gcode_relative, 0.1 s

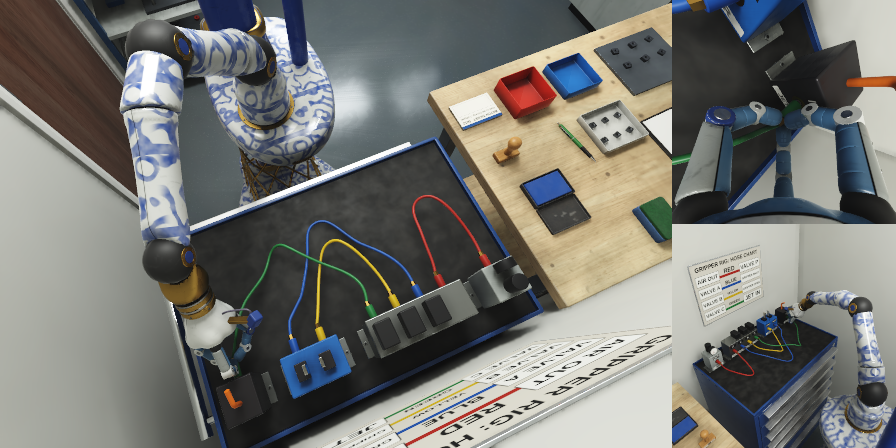R 690 -262 52, 64 -1 -77, 38 -86 33, 6, tips 0 -11 133, 8 5 128, -11 6 133. Base. Camera 767 -82 786, -33 13 -94, 40 92 -1

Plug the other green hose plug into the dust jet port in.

G91 G1 X2.0 Y0.2 Z0.8 A-0.1 B-0.9 C0.5 S0.0
M100 (index) 0.4 1.6 1.4
M100 (middle) -1.2 0.8 1.0
